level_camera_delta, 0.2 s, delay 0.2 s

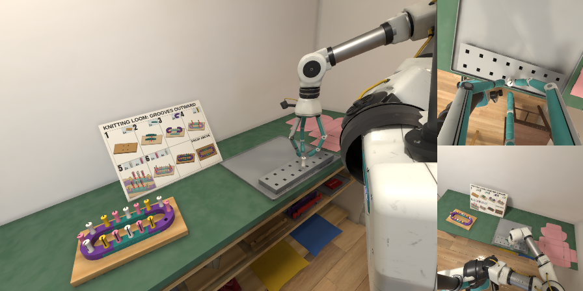R 270 377 645, 0 100 0, 93 0 35, 27, tips 0 -20 200, 17 10 199, -17 10 199. Base. Camera 1271, -5 44 90, 99 11 0

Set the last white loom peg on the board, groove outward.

R500500499500487500501t500500500i500500500m500500500 B500500500
